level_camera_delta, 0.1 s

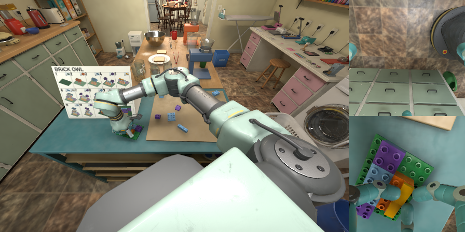R -246 543 336, 3 100 6, -29 7 -96, 18, tips 0 -18 133, 14 9 132, -14 9 132. L -538 340 -20, 0 100 0, 85 0 53, 142, tips 0 82 147, 71 -41 147, -71 -41 147. Base. Head -32 50. Camera 1435, 0 77 64, 100 0 0

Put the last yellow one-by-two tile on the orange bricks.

R500500500500500500508t500497500i505502501m495502501 L500500500 B500500500 E500500
